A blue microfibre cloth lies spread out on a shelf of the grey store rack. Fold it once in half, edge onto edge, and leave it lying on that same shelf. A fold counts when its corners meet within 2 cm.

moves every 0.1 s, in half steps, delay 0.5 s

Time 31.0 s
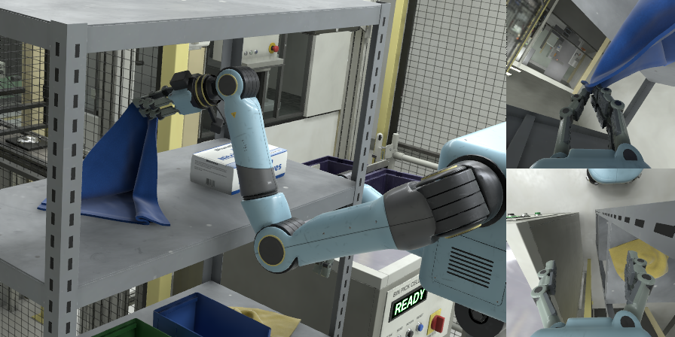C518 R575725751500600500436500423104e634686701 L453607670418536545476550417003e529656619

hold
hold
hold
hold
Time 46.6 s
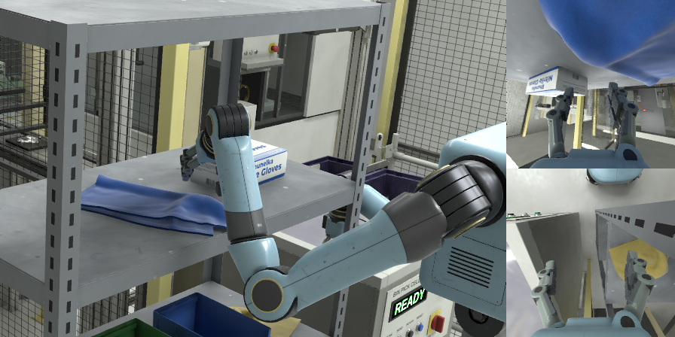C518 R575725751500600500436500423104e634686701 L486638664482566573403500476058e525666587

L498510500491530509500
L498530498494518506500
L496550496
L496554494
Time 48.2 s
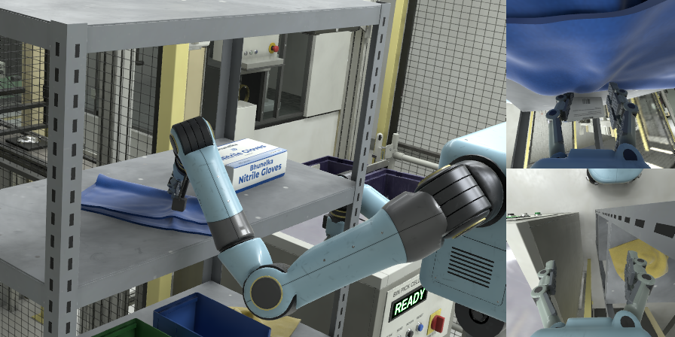C518 R575725751500600500436500423104e634686701 L483652664503573568403486519058e524665587

L477506516
L477506514500498498500
L483504509
hold
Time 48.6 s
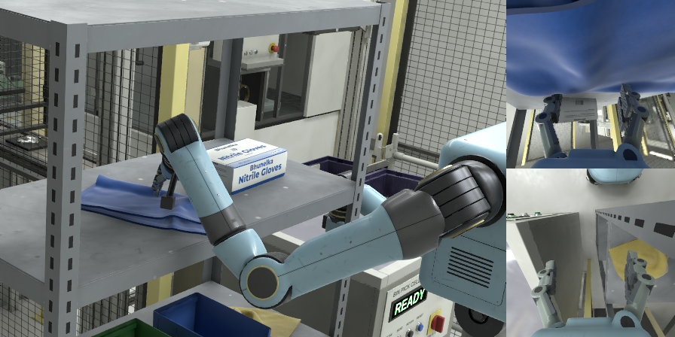C518 R575725751500600500436500423104e634686701 L477652666507574567402491520093e522662591

hold
hold
L502496500501500516493
L508488497504500528490
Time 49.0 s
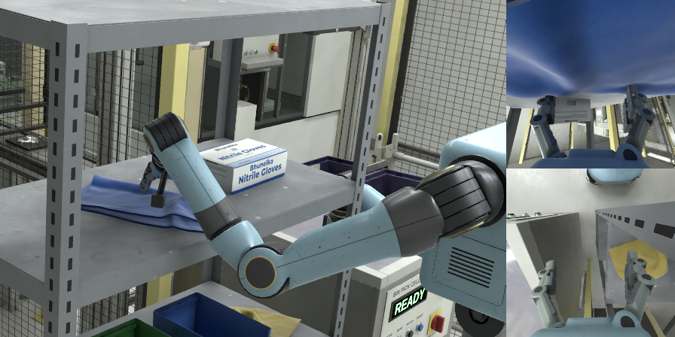C518 R575725751500600500436500423104e634686701 L473653669508574567402494519104e521658596

L518488493506500532490
L525492488506500528466
L527496488504500522500
L525500490501500516469
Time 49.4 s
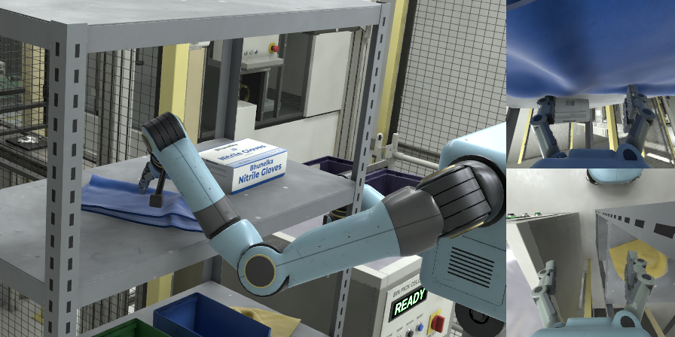C518 R575725751500600500436500423104e634686701 L472653669507574567402493519104e521658596

L516506495500500498500
L506512498496500476500
L500514500493500466500
L498512500493500466512
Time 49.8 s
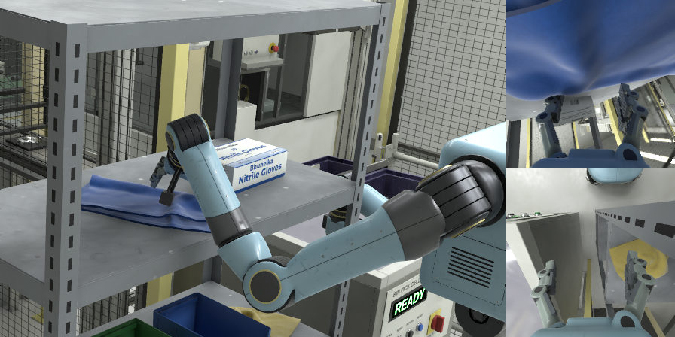C518 R575725751500600500436500423104e634686701 L476650668492571570406472518082e524664592

L492508501494500478500
L488506503497500490519
L484508505498500496500
L482508507500500496516
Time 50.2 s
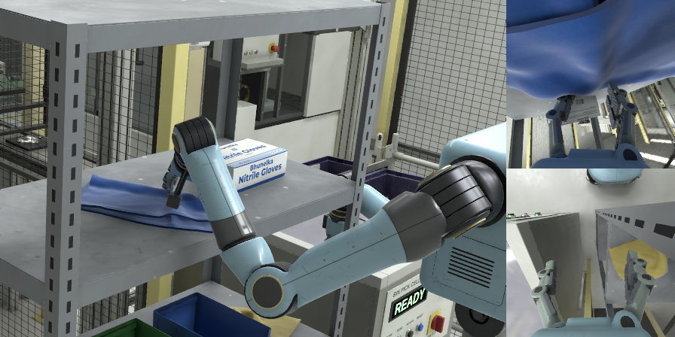C518 R575725751500600500436500423104e634686701 L479651667497572569404479518056e525666590

L482508507
L482508507498500498515
L484508507
L486508507
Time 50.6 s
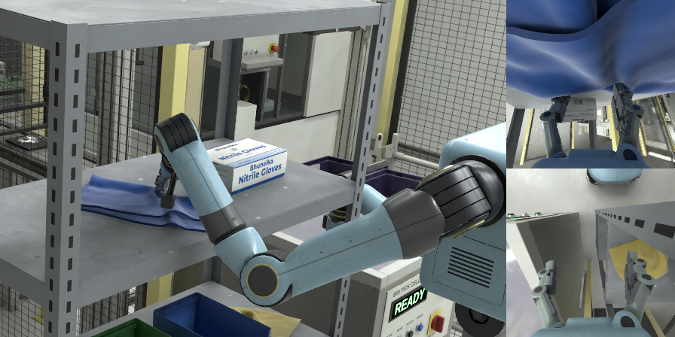C518 R575725751500600500436500423104e634686701 L477653667507574567402492519078e522661593

L490504505500498498500
hold
L498504500
hold
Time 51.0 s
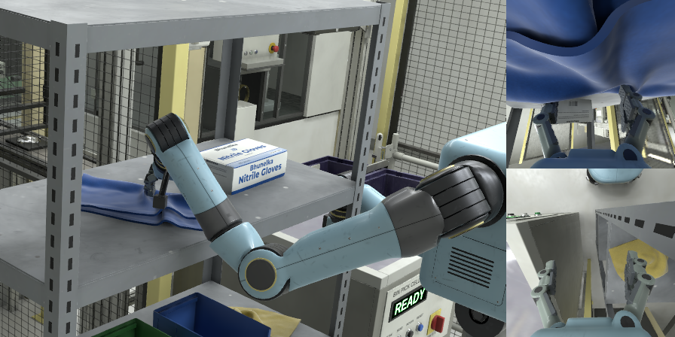C518 R575725751500600500436500423104e634686701 L474654669508574566402494519101e522659595

L500502500
L500490500500500500500
L500474498500500502490
L508444493500500504490
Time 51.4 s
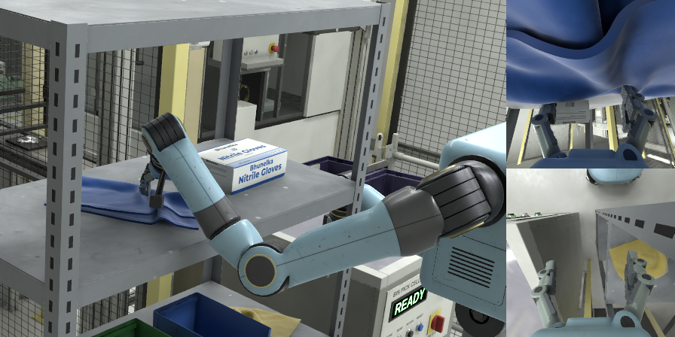C518 R575725751500600500436500423104e634686701 L472654669508574567402494519101e521658596

L519422483499500508490
L531424456497498514479
L537444427498496520463
L539472409498494524500
